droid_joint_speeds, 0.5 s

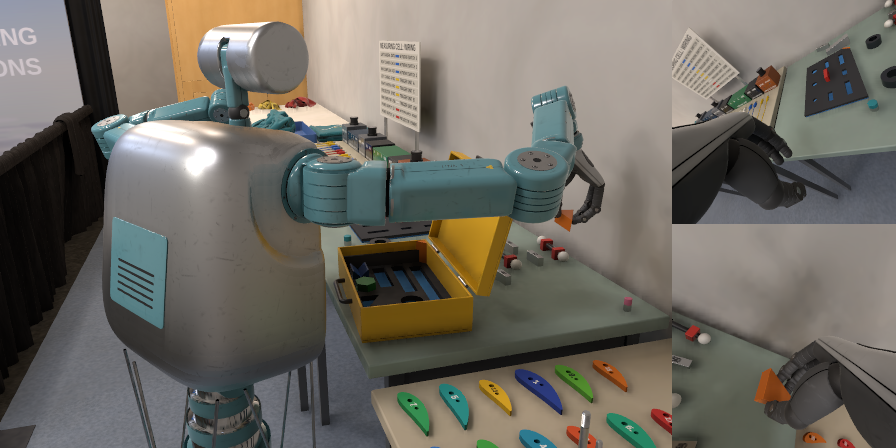R joints 99 52 -69 78 63 -103 75, 594 -411 972, -16 23 -96, 53 -80 -28, 19, tips 15 28 124, 22 65 125, 4 61 125. L joints 86 89 -56 139 74 -78 52, 425 331 983, 0 0 -100, -100 -1 0, 36, tips 15 -21 124, 21 -72 125, 4 -72 125. Torso joints 213. Base. Camera -508 -828 1347, 68 66 -33, 69 -73 -5

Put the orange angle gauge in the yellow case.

[0.00, 0.00, 0.00, 0.00, 0.00, 0.00, 0.00, 0.95, 0.000, 0.000, 0.000, 0.000, 0.000, 0.000, 0.000, 0.000, 0.000, 0.00, 0.00, 0.00, 0.00, 0.00, 0.00, 0.00, 0.62, 0.000, 0.000, 0.000, 0.000, 0.000, 0.000, 0.000, 0.000, 0.000, 0.000, 0.012, 0.115, -0.345]
